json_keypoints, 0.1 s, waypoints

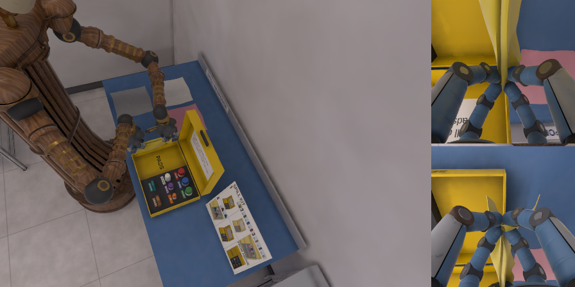R 421 -90 975, 4 6 -100, 30 95 7, 9, tips 0 -14 176, 13 -1 176, -1 15 176, -14 0 176. L 608 7 978, 13 11 -99, -95 31 -9, 14, tips 0 18 176, 15 -1 175, 0 -15 175, -15 0 175. Base. Camera 793 -830 2392, 6 50 -86, 99 7 11
{"right": {"points": [416.3, -97.4, 1095.1, 416.6, -103.6, 974.4, 425.3, -75.9, 976.5], "thumb": [0.0, -13.7, 176.0], "index": [12.7, -1.2, 176.1], "middle": [-0.6, 15.0, 176.2], "ring": [-14.0, -0.3, 176.1]}, "left": {"points": [592.4, -6.3, 1096.6, 591.9, 12.0, 976.8, 624.4, 1.4, 980.0], "thumb": [0.0, 18.5, 176.0], "index": [15.1, -0.6, 174.9], "middle": [0.1, -15.4, 174.9], "ring": [-15.3, -0.5, 175.4]}, "base": [0.0, 0.0, 0.000]}

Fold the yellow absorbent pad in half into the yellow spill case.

{"right": {"points": [394.9, -60.7, 1095.0, 395.3, -60.8, 974.6, 401.2, -41.8, 976.3], "thumb": [0.0, -12.5, 175.3], "index": [9.5, 0.2, 174.6], "middle": [0.2, 12.5, 174.9], "ring": [-12.8, -0.2, 175.0]}, "left": {"points": [570.0, 30.9, 1096.5, 569.8, 50.3, 977.0, 601.1, 40.1, 979.8], "thumb": [0.0, 18.1, 176.0], "index": [14.4, -0.2, 174.6], "middle": [0.0, -15.1, 174.2], "ring": [-15.2, -0.1, 175.1]}, "base": [0.5, -0.3, 0.000]}
